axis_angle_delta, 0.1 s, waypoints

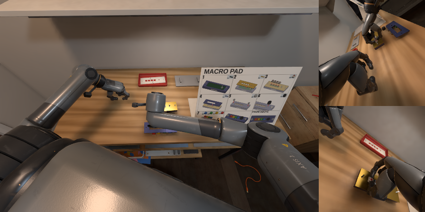R 460 191 23, -1 2 -100, 96 28 0, 2, tips 17 32 108, 25 57 109, 6 44 67, -13 41 60. L 420 383 50, 0 0 -100, -59 81 0, 10, tips 17 -28 107, 26 -65 109, 6 -43 74, -13 -40 66. Head 22 56. Camera 116 27 596, 52 21 -83, 37 -93 0

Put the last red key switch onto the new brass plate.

right position: 0.0 0.0 -0.1; rotation: 0.09 -0.90 0.42 0.8; gripper: 0.0; thumb: 0.1 0.5 -0.2; index: 0.0 -0.4 -0.2; middle: 0.0 0.0 0.0; ring: 0.0 0.0 0.0
left position: 0.0 0.0 0.0; gripper: 0.9; thumb: 0.0 0.0 0.0; index: 0.0 -0.1 0.0; middle: 0.0 0.0 -0.1; ring: 0.0 0.0 -0.1
head: -0.4 0.0
